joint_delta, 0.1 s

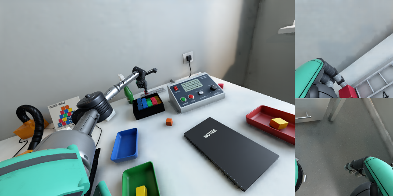R joints 51 109 -111 140 -17 -32 97, 168 -340 517, -33 0 -94, 94 0 -33, 96, tips 15 -12 123, 21 106 124, 4 106 125, -13 107 122, -28 104 102. L joints 107 63 -82 49 54 -64 50, 661 666 780, 2 8 -100, -54 -84 -8, 11, tips 15 -29 124, 16 -65 126, 6 -45 63, -11 -42 56, -22 -42 51. Torso joints 78. Base. Head 48 15. Camera 232 69 1118, 50 72 -48, 69 -67 -28

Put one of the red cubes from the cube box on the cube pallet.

R500500500500501500500500t500500500 L498500500500500502501489t501487496i502514496m500500500r500500500l500500500 B500500500 E500501
